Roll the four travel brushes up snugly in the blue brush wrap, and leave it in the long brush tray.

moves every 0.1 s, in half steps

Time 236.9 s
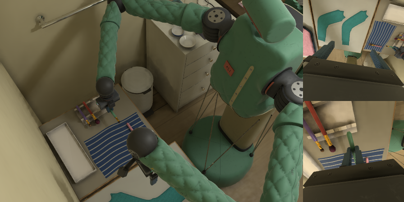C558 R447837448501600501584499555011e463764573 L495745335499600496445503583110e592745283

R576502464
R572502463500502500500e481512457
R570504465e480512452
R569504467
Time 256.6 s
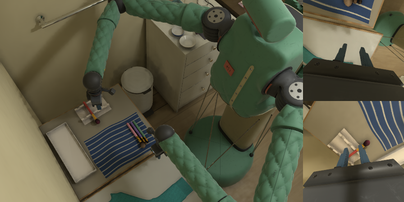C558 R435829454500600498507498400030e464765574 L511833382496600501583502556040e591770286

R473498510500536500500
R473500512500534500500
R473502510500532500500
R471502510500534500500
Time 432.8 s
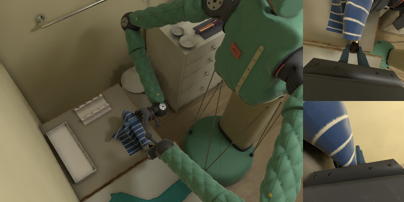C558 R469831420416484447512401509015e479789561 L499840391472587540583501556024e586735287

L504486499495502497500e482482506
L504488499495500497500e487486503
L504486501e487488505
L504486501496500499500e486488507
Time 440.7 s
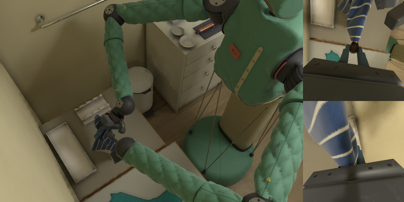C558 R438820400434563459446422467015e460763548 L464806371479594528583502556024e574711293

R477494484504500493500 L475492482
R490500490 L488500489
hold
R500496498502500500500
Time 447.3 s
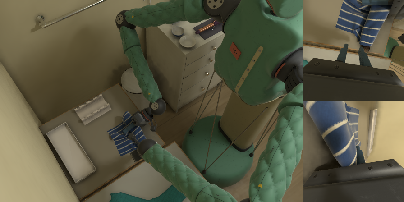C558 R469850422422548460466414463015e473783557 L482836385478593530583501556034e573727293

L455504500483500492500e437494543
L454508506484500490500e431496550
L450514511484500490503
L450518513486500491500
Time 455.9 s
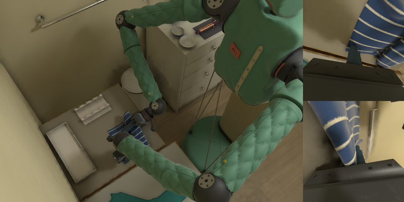C558 R469850422422548460466414463015e473783557 L467850383496600501575502567000e548730314

L504494499500500500500
L504488499500502498500
L500480502503502497500
L498474510503502495500
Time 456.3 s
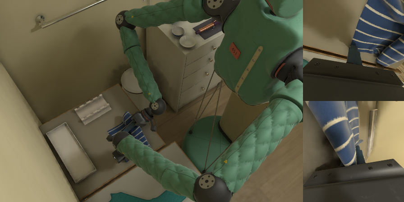C558 R469850421422548460466414463015e473783557 L467848383498600502575501566000e548729314

L495474521503506495500
L490478535506508493500
L483484545506508491500e469516536
L481490555506508491500e463520545
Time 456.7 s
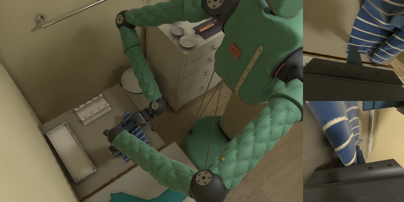C558 R469850422422548460466414463015e473783557 L464845390503600506578494562000e545729318

L479496557506508493500e465528547
L479502555506508493500e466534550
L483508545506508493500e469536546
L490514537503508495500
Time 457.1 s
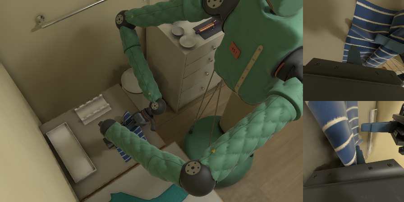C558 R469850422422548460466414463015e473782557 L458846402510599509581487557000e538733326

L495516523
L497512512
L501512504502500500500
L502508502
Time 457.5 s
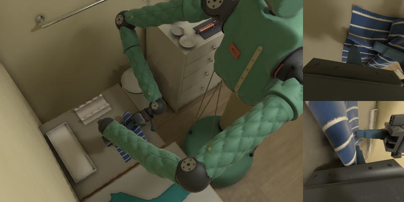C558 R469850422422548460466414463015e473783557 L457850405511599510582485555000e536737330

L502504500
hold
hold
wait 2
L502500498
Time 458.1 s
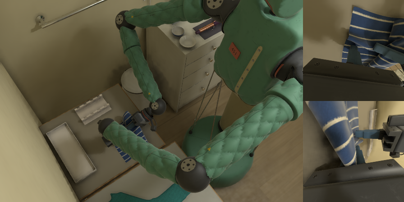C558 R469850422422548460466414463015e473783557 L457851406511599510582485555000e536738330

hold
L502502498
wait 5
L502500498
hold
hold
R502494498500500500514
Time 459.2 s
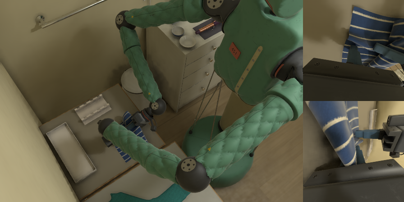C558 R469850422422548460466414463015e473783557 L457851406511599510582485555000e536738330

R502494498500500500509
R500494498
R500494498500500500504
R500492498
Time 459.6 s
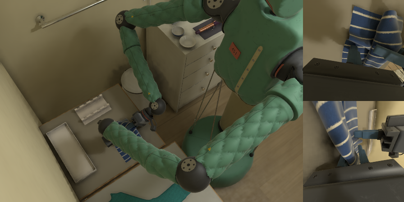C558 R469849421422548460466414463031e473783557 L457851406511599510582485555000e536738330

R498490498500500500510
R499492496
R499494496500500500504
R501492496 L502502498
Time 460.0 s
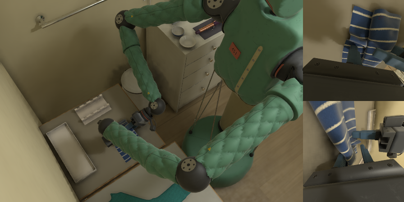C558 R468848421422548460465414463042e472782557 L457851406511599510582485555000e536738330

hold
R504496499 L502500498
R508496502
R509496504
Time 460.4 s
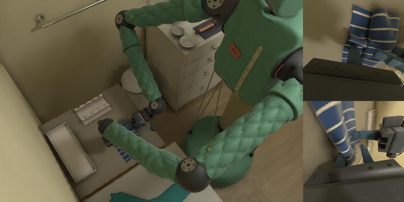C558 R469848421422548460465414463042e472782557 L457851406511599510582485555000e536738330

R509496504
R511496505
R513496507
R515498507 L502502498
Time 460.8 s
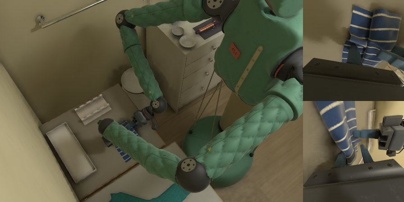C558 R471847422422548460465414463042e473782558 L457851406511599510582485555000e536738330

R515498507
R515496507 L502500498
R515496507
R515498506
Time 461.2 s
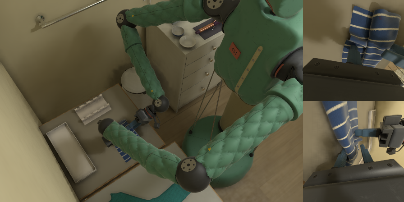C558 R473847424422548460465414463042e474783559 L457851406511599510582485555000e536738330

R515498506e498498498 L502502498
R513498505e498496498
R509496504 L502500498
R508498502
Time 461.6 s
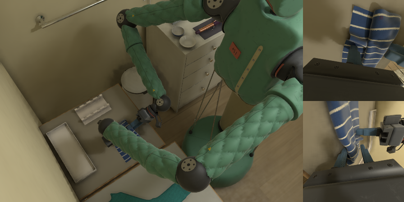C558 R475847425422548460465414464042e474783559 L457851406511599510582485555000e536738330

L502502498
hold
L502500498
hold
R504496501
R507496504
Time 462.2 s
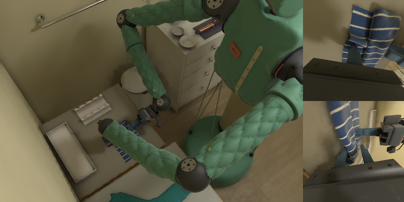C558 R476847425422548460465414463042e474783559 L457851406511599510582485555000e536738330

R511498505
R511498505
R513496507
R512496509
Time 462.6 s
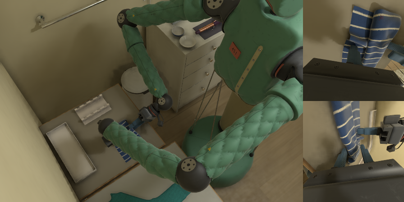C558 R478847427422548460465414464042e475783560 L457851406511599510582485555000e536738330

R512498509 L502502498
R515500507
R515500507 L502500498
R513498505
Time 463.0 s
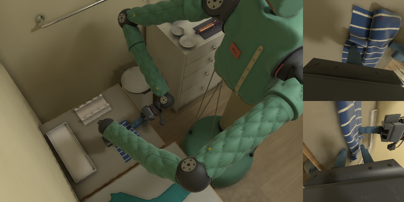C558 R480848428422548460465414463042e476784562 L457851406511599510582485555000e536738330

R513496505
R513496505
R511498505 L502502498
R507498504
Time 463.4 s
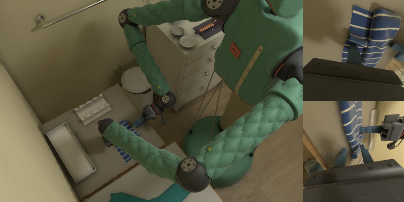C558 R482847429422548460465414464042e476784562 L457851406511599510582485555000e536738330

L502500498
hold
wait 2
R503490503499500494497
R503482507497500487500
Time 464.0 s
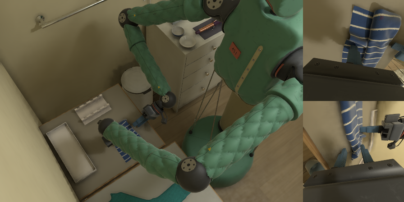C558 R483847430422549460465414463042e476784563 L457851406511599510582485555000e536738330

R500472510495498478500e489458528
R499468512495496470497e488446534
R495470513495496468500e491442541 L502502498
R493480515497494467497
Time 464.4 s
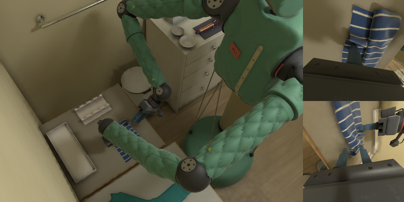C558 R482842432433560457450420466036e475774571 L457851406511599510582485555000e536738330

R482482516501492467500 L502500498
R474484517505490468497
R466488513505490468500
R464490506505490468497 L502502498
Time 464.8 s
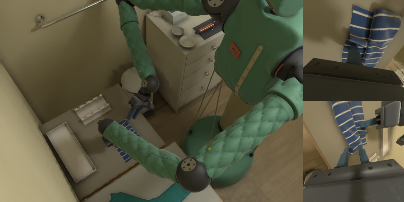C558 R477838436455577455433437460030e474761579 L457851406511599510582485555000e536738330

R463492500505490468500
R463494493503488468497 L502500498
R464500488503492468500
R463504483506494466497
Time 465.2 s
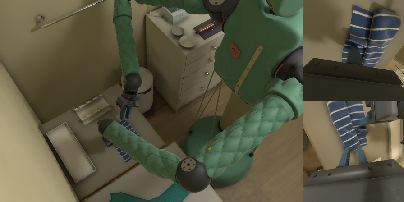C558 R468837435478586454423456454024e471752580 L457851406511599510582485555000e537738330

R460508479508496467500
R460510477507496469497e469488454
R465512476505496468500
R467514476505496468497
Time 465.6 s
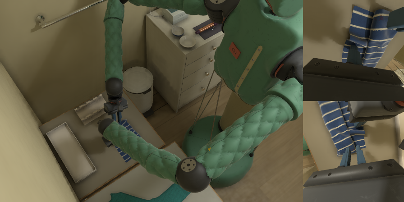C558 R459839431501591458416478450018e466749572 L457851406512599510582485555000e537739330

R475520474506498475500
R483526476506500481497
R490526481505500487500
R493522486504500491497
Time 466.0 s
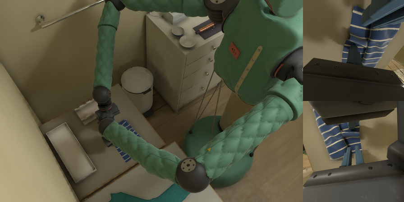C558 R454845426516591462415493448012e462752563 L457851406512599510582485555000e537738330

R499510494
R503500497502500500497
hold
hold
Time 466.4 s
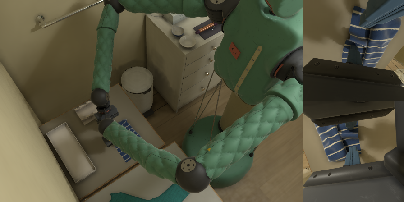C558 R453846425517591463415495448000e462753561 L457851406511599510582485555000e537738330

R502504498
R503508497
R503510497 L502502498
R505510497
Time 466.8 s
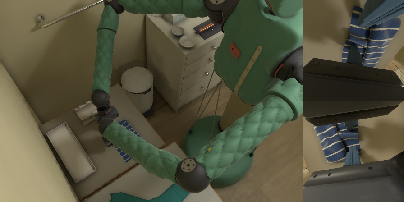C558 R453848424517591463415495448000e462754560 L457851406511599510582485555000e537738330

R505510497
R503508497 L502500498
R501504496
hold
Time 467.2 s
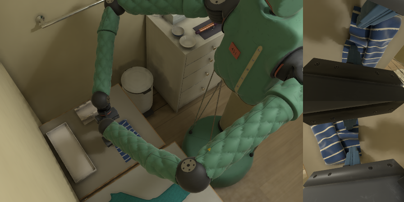C558 R453851423517591463415495448000e462755559 L457851406511599510582485555000e537738330

hold
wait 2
R502500500
R502502500 L502502498
R502502498
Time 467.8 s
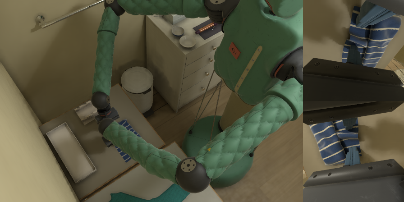C558 R453851424517591463415495448000e462756559 L457851406511599510582485555000e537738330

R502502498 L502500498
hold
L502502498
hold
R502502500
R502502502
R501502504 L502500498
R498502508
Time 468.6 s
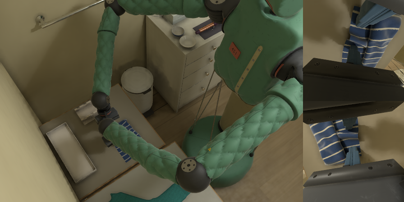C558 R453851424517591463415495448000e462756559 L457851406511599510582485555000e537739330

R496502509
R495502511
R497502512 L502502498
R497502512
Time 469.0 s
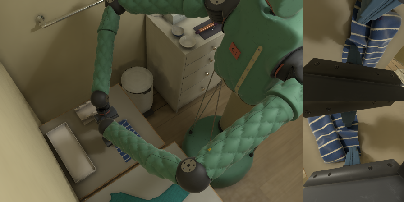C558 R452851425518591463415495448000e462755561 L457851406511599511582485555000e537739330

R495502511 L502500498
R495502511
R498502510
R498504508
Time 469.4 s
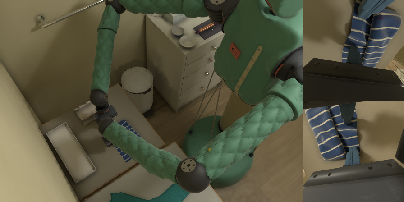C558 R451851427518591463415495448000e463755562 L457851406511599510582485555000e537739330

R499502506
R500502508
L502502498
hold
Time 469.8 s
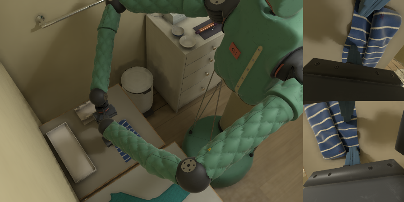C558 R450851428517591463415495448000e463755563 L457851406511599510582485555000e537739330

R502502502
L502500498
hold
hold
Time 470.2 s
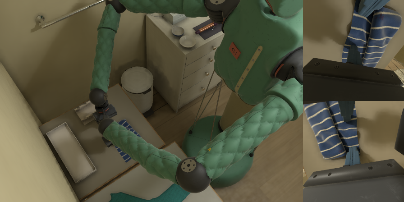C558 R450851428518591463415495448000e463755563 L457851406511599510582485555000e537739330

R502496502 L504496499
R503490503 L505490497
R504482501 L507480495502500500500
R506474499 L510472492504500499500e506494491
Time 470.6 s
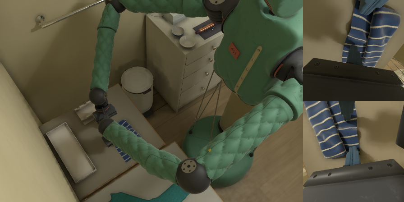C558 R450850429517591463415495448000e463754564 L457849405511599511582484555000e537738328

R513470497502500500500 L518470484506498499500e512496482
R522470493506500501500 L526472477508498500500e523500470
R534472487507500504500 L537472472510498500500e534504461
R545476484507500504500 L545472463512498501500e544504451
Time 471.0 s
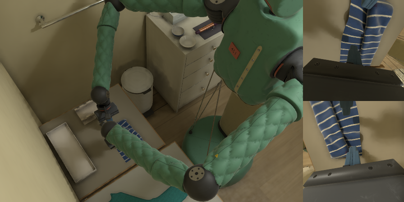C558 R453844428517592466415496448000e462752563 L461844402511598516582482555000e543735320

R545484482508500502500 L552476461512498501500e549504448
R546492478508500502500 L556482462512498501500e551508448
R545496475507500504500 L556488463511498498500e550512454
R545498475507500504500 L556492463509498498500e549512458
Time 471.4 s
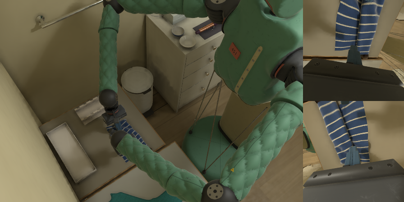C558 R464842422514595471415497448000e460752558 L474840392511596525581477554000e556734307

R543500473507500504500 L559496466509498498500e550512460
R545502473510500502500 L564498470509498498500e550514462
R538500476510500502500 L568498470507498497500e552512463
R531502482507500504500 L565500476507498497500e548514468
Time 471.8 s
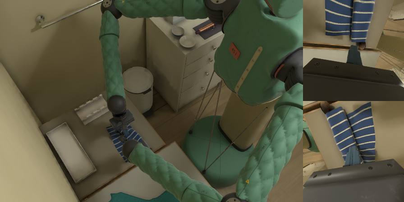C558 R472843417512597478415499448000e458754550 L487840385512594531580472554000e568734298

R521504488505500503500 L557502484507498497500e541514474
R516510491505500503500 L549506493507500497500e531518482
R509510496 L543514500e523522491
R505506497502500502500 L534518502502500498500e513520497
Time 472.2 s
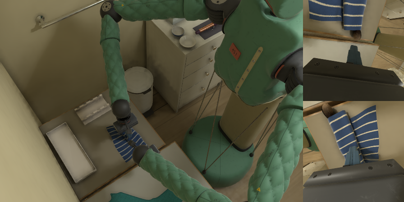C558 R475845415510598481415499448000e457755546 L498842383513593535579469553000e576736292

R504504499 L530520505
R504502501502500500500 L519516504500500498500
L510508502
hold
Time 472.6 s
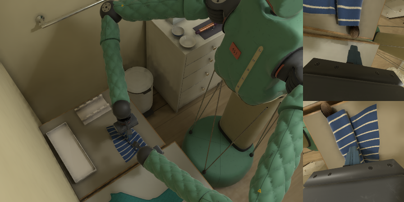C558 R476846415510598482415499448000e457755545 L502846383514592536578468553000e578738292

hold
hold
R504500499
R502504498
R502506498
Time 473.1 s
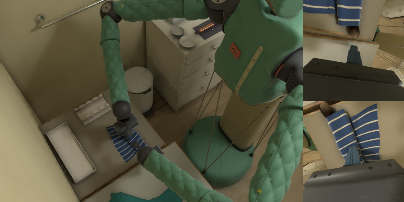C558 R476847415510598482415499448000e457756545 L502846383514592536578468553000e578738292

R502506500
R504506501
hold
R502500498
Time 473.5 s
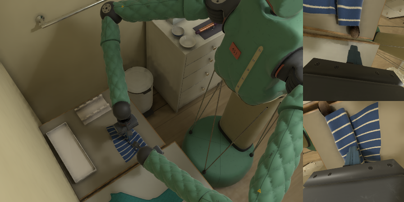C558 R476848415510598482415499448000e457756544 L502846383514592536578468553000e578738292

R502502498
hold
R504500501
hold
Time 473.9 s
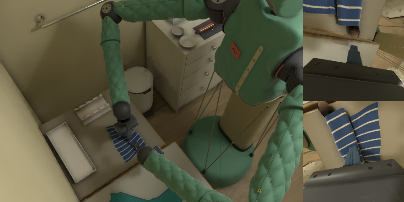C558 R476848415509598482415499448000e457757544 L502846383514592536578468553000e578738292

hold
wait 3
R502498500
hold
hold
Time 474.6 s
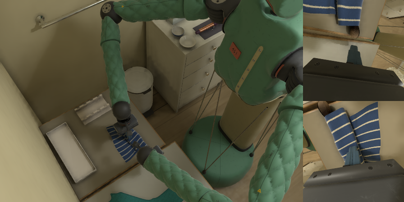C558 R475848415510598482415499448000e457756544 L502846383514592536578468553000e578738292

R504498499
hold
hold
hold
L502500500
